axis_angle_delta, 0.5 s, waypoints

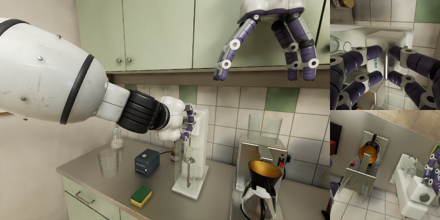R 575 -353 608, 0 0 -100, 23 97 0, 202, tips 29 -117 235, 29 116 235, -29 116 235, -29 -116 235. L 753 -166 399, 76 -54 -35, 29 -20 94, 13, tips 29 21 235, 29 -18 234, -29 -18 234, -29 19 235. Camera 163 -11 594, 97 -11 -22, -12 -99 0

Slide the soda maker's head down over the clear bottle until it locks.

right position: 0.0 0.0 0.0
left position: 0.0 0.0 -3.8; gripper: 0.3; thumb: 0.0 -0.1 -0.1; index: 0.0 1.0 -0.1; middle: 0.0 1.0 -0.1; ring: 0.0 -0.2 -0.2
